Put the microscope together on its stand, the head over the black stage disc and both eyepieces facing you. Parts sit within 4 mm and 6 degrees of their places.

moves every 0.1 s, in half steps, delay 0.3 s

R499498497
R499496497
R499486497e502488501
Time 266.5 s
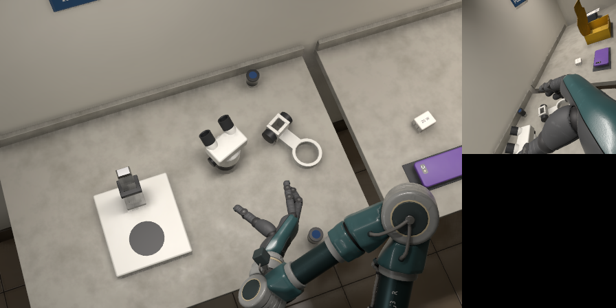C570 R526814341460535585591502542096t515488623i521606624m504606625r487607622l472604602e585761318

R497474497e500474500
R497460497e503464499
R499450497e508458497
R499446497e508452497
R500454496e503456499
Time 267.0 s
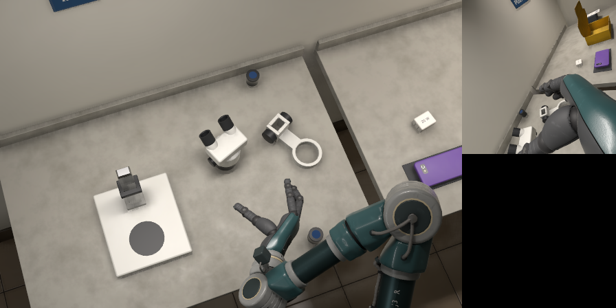C570 R526810341460535585591502542096t515488623i521606624m504606625r487607622l472604602e585758317

R498458495e502460501
R499458497e502460501
R499456497e502458501
R499454497e503456499
R497454497e503458499
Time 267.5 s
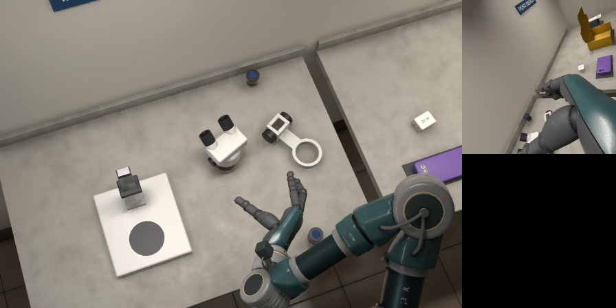C570 R526798340460535584591502542096t515488623i521606624m504606625r487607622l472604602e585746317

R497456497e503460499
R499460497e502462501
R499460497e502460501
R500458496e502458501
R498458495e502458501
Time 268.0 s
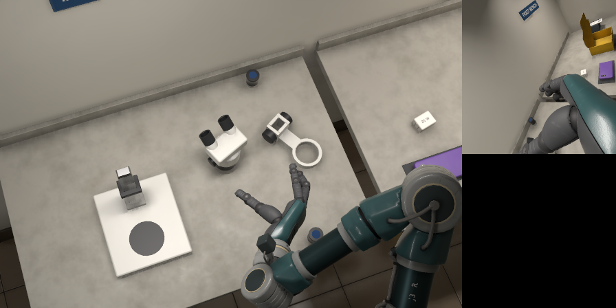C570 R526786341460535585591502542096t515488623i521606624m504606625r487607622l472604602e586735317

R497464497e498462504
R499476497e496472505
R499488497
hold
hold
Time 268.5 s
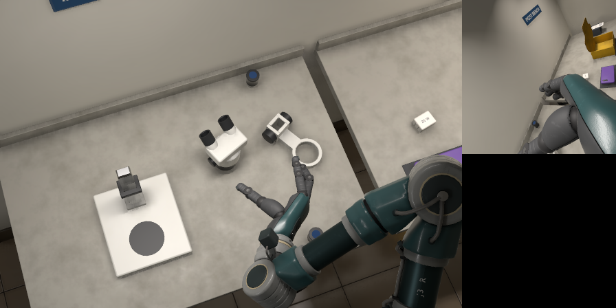C570 R526776341460535585591502542096t515488623i521606624m504606625r487607622l472604602e585724317

hold
hold
hold
B503494505
B509485515
B516474526
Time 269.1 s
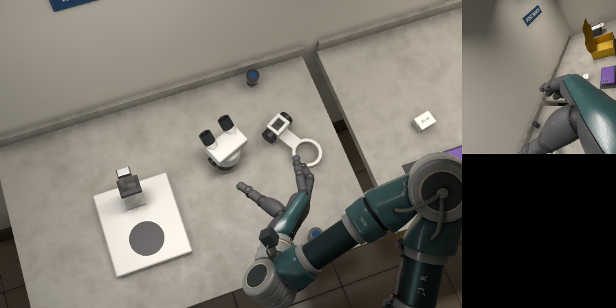C570 R526776341460535585591502542096t515488623i521606624m504606625r487607622l472604602e585722317

B522465534
B526458540
B529454544
B529453545
B528455544
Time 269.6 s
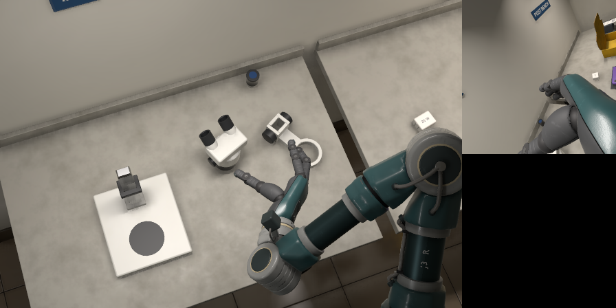C570 R525775350453535581587502549096t515488623i521606624m504606625r487607622l472604602e585722329

B525460540
B521467533
B516475524
B509485515
hold
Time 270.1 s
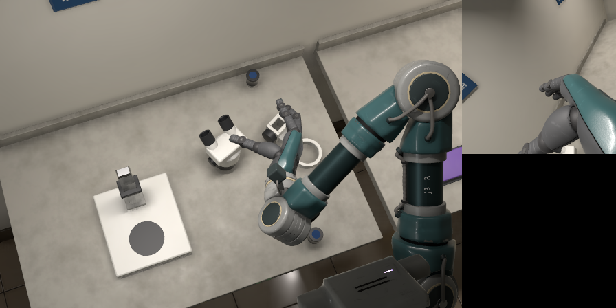C570 R521776369441535573578502563096t515488623i521606624m504606625r487607622l472604602e583722358

hold
hold
hold
hold
hold
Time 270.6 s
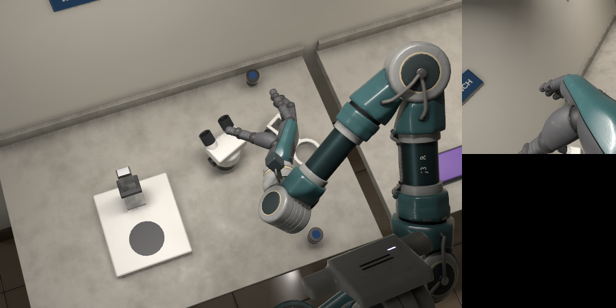C570 R519775372438535570576502565096t515488623i521606624m504606625r487607622l472604602e581722366

hold
hold
hold
R499502497497502501500
R498510504494504504500
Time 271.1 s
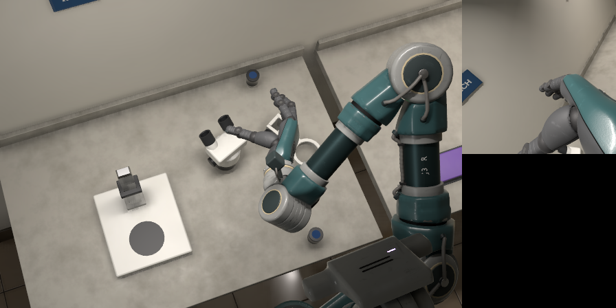C570 R519776373438535570576502565096t515488623i521606624m504606625r487607622l472604602e582722366

R496520509485510509500
R497534514474518515500
R494546519465526522500
R495560522458534528500
R495572522450544533500
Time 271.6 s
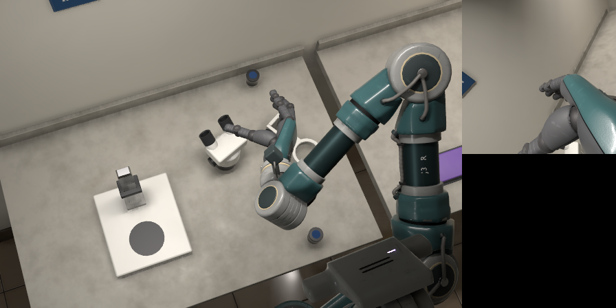C570 R519779374440537571579511561096t515488623i521606624m504606625r487607622l472604602e582724367

R498582521442554537500
R501590518436566541500
R504594512431576541500
R504596506427588542500
R505594504425598541500
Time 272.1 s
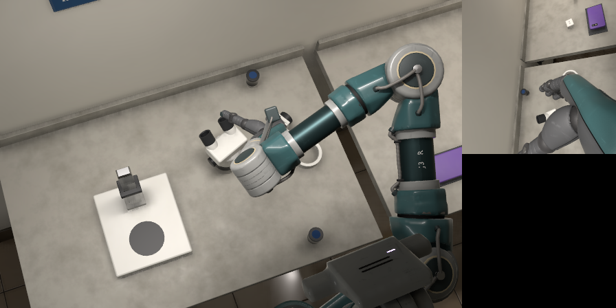C570 R519798381456555572584552512096t515488623i521606624m504606625r487607622l472604602e585739374

R507588505425608536500e547594506
R507578509424616532500e552594500
R508568516422622527500e559588492
R511556531424624521500e560582486
R519548549427624516500e560576479
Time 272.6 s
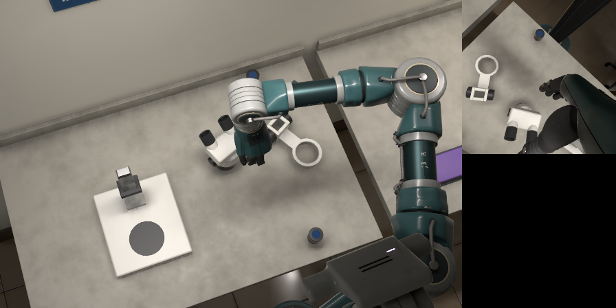C570 R521824382489587548527549417096t515488623i521606624m504606625r487607622l472604602e595761378

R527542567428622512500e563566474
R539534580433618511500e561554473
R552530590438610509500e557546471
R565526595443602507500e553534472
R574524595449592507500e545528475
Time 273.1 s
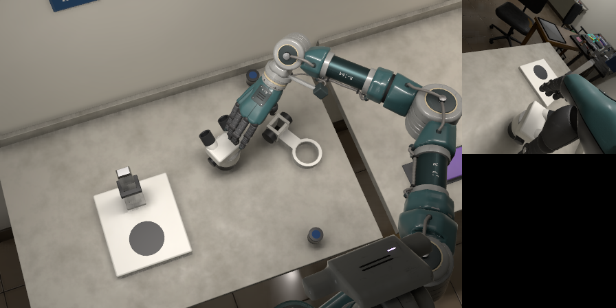C570 R526838392496599486425488436096t515488623i521606624m504606625r487607622l472604602e610781374

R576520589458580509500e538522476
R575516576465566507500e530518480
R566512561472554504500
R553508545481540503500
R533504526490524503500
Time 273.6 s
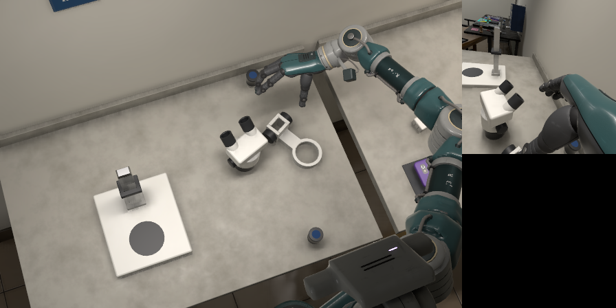C570 R543844416463583458407471524096t515488623i521606624m504606625r487607622l472604602e623790367

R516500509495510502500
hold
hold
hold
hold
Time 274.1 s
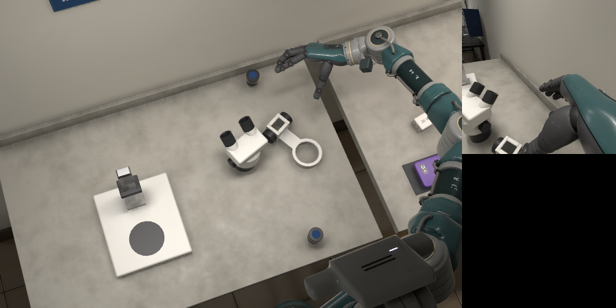C570 R553845425450576458418474551096t515488623i521606624m504606625r487607622l472604602e628791364

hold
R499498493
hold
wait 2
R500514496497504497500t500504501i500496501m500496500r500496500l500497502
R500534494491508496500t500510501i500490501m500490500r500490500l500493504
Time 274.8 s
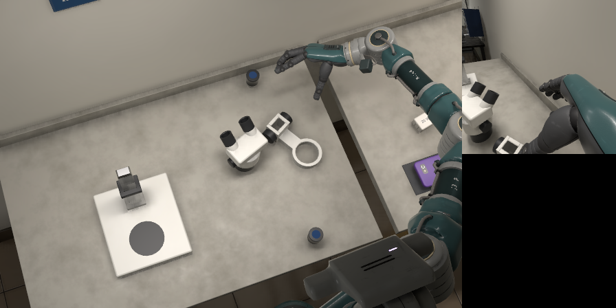C570 R553845425450576458418474550096t515488623i521606624m504606625r487607622l472604602e628791364

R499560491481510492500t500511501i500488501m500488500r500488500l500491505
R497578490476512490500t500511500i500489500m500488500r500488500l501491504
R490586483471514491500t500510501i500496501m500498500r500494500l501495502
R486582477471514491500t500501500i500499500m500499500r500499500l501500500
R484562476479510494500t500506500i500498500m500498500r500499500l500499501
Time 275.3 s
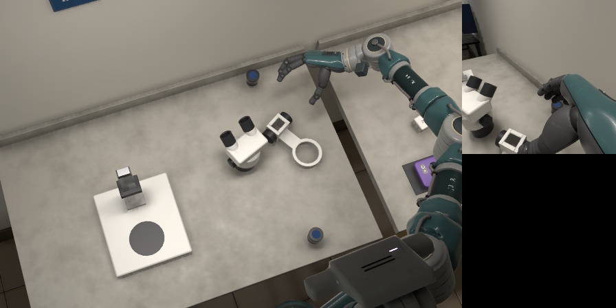C570 R553854424451574454420482557082t515498624i521594626m504596625r488596622l472597606e627794364

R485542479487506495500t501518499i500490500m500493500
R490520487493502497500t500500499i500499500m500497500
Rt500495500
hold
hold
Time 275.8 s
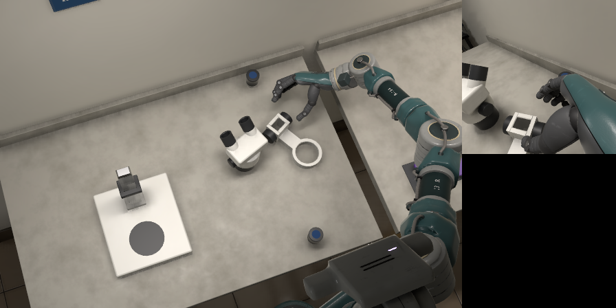C570 R550871419451567444425500566060t516513625i521586626m504589625r488591622l473593608e619802364

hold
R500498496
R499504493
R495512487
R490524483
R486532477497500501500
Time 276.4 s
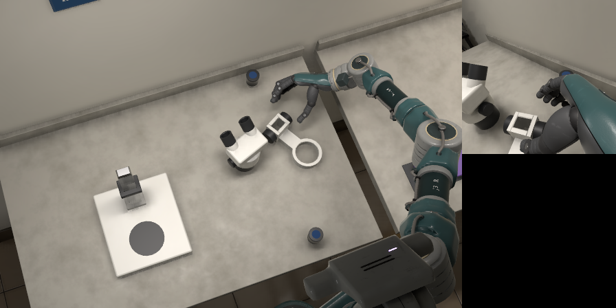C570 R549872419451567444425500566072t515503625i521590626m504590625r488591622l472593608e617802364

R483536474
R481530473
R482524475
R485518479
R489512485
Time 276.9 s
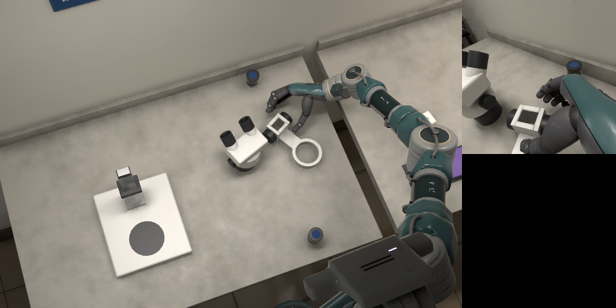C570 R546879414451566443425501566072t515503625i521590626m504590625r488591622l472593608e615806363

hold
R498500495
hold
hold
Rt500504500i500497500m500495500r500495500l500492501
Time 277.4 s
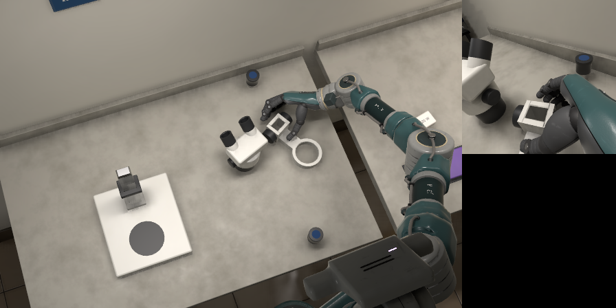C570 R543883411451566443425501566072t515503625i521590626m504590625r488591622l472593608e615809362

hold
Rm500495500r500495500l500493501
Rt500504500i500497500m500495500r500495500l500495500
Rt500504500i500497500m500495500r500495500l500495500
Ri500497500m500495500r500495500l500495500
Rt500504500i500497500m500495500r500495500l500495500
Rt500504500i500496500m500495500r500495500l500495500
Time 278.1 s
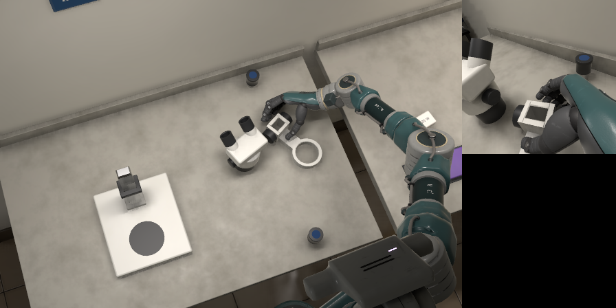C570 R543883411451566443425501566063t515507625i521587626m504584625r488585622l473584609e615809362

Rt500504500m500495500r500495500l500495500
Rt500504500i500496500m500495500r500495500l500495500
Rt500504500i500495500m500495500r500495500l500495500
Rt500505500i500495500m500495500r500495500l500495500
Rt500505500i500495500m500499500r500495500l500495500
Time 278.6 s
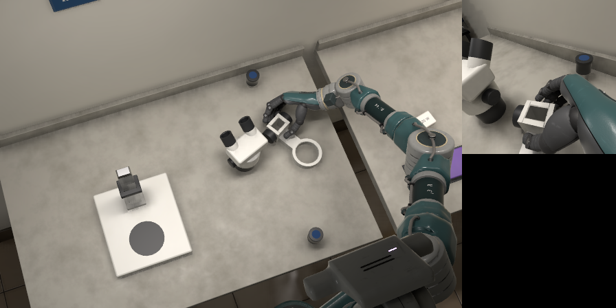C570 R543883411451566443425501566051t515513625i521582626m504576625r488577622l473575609e615809362

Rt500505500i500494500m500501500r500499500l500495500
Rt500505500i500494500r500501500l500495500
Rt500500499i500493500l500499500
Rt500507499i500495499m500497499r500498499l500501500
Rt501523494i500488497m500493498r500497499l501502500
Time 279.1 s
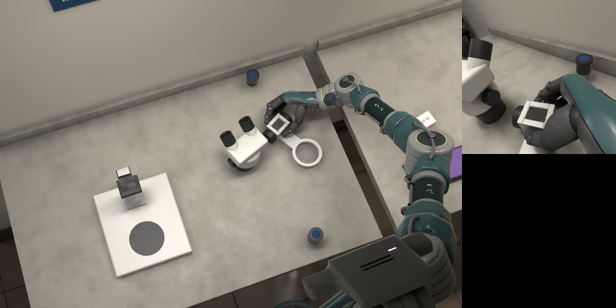C570 R543883411451566443425500566040t515519625i521574626m504573626r488572622l472568609e615809362

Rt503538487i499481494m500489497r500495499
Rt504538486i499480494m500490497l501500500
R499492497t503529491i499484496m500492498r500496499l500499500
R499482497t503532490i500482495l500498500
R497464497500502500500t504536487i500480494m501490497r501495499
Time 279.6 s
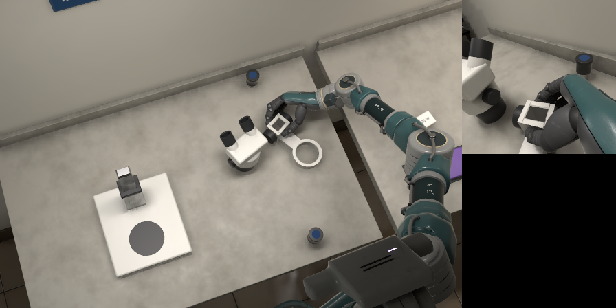C570 R543883411451566443424501566035t515522624i521571626m504572625r487572621l473569609e615809362

R493444495500506500500t505540484i500478493m501489496l500499500
R490436494500510500500
R486432492500514500500t506540484
R486442492500512500500m500490497
R488456493500510500500
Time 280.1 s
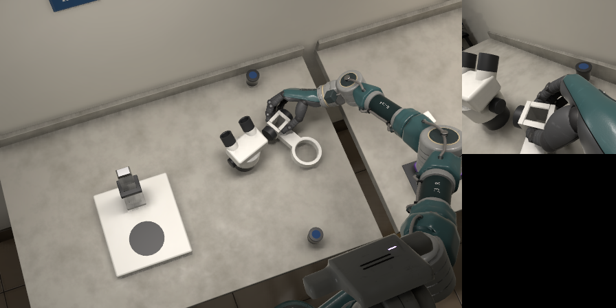C570 R542876410449566444426500568035t514522624i521571625m504572625r488572621l472568610e620805362

R491474494
R497486497
hold
hold
hold
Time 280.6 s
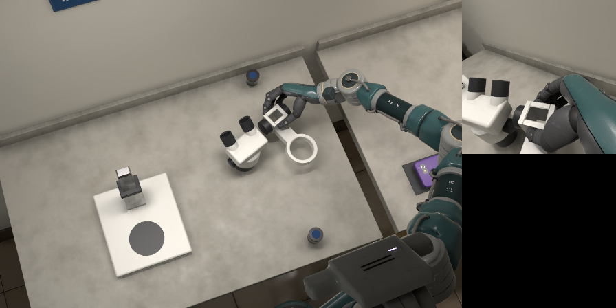C570 R539865409445566449432500574035t514522624i521571625m504572625r488572621l472568610e629797361

R496484500498506499500t507540484l501499499
R488472502498514499500
R481452503500522500500
R477442504501526498500
R475440503500524500500
R477452499498520499500
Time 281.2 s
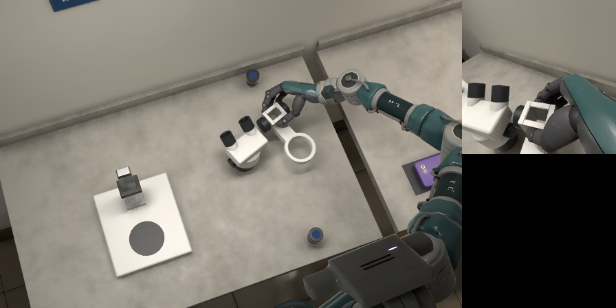C570 R538863410442565451436500577035t514522624i521571625m504572625r488572621l473568609e630795361

R479458498498518499500
R478458500500516500500
R476456497500516500500
R472454495500518500500t509540484r500494499
R474456494499518497500
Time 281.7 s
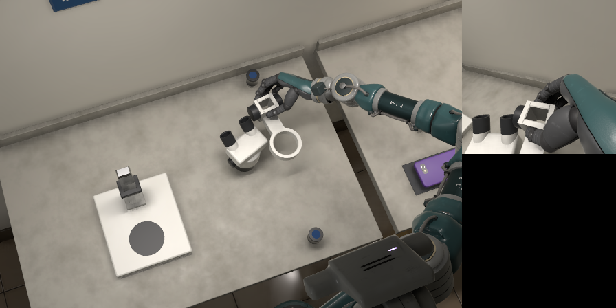C570 R532851412434566464453501588035t514522624i521571625m504572625r488572621l473568609e634786362

R476454497499518497500
R470448494500520500500
R453432487500524500500e458428518
R437416481498530499500e450424516
R425414472499530497500e439434516
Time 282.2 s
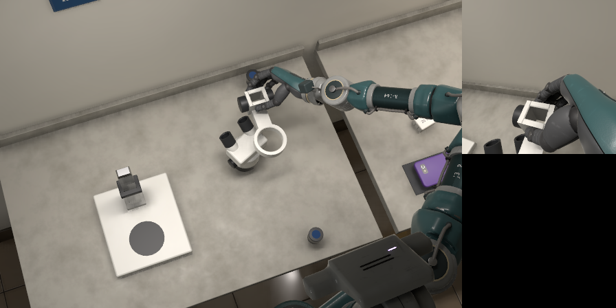C570 R525841412429566474467501594035t515522624i521571625m504572625r488572621l473568609e629766368

R419420465499526497500e442456515
R418426458499520497500e442480515
R416432453498516499500e439494516
R413442447498512499500e434512519
R411448442497508501500e432518518
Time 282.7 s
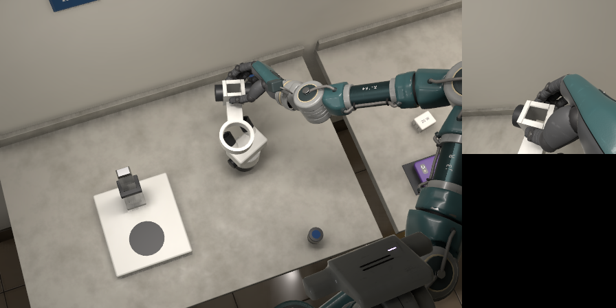C570 R508822408425566493492501600035t516522624i521571625m504572625r488572621l473568609e617750372

R411458438e429524516
R411464433498498499500e422510511
R412476430498492499500e418498505
R413484428497488501500e414496499
R416496425497484501500e422496496
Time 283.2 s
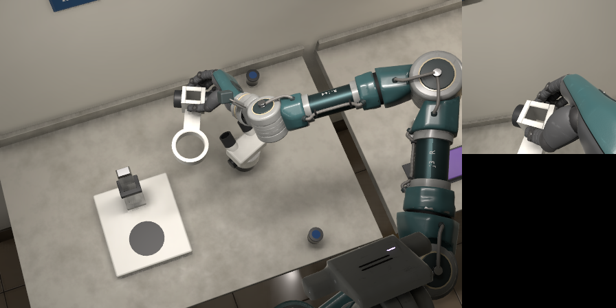C570 R486808395426567500502503600035t516522624i521571625m504572625r488571621l473568609e599752377

R419506424498478499500e423502492
R423518423498474499500e432508492
R429522426498472499500e435518491
R440528435498472499500e445522491
R455530447498474499500e458522492
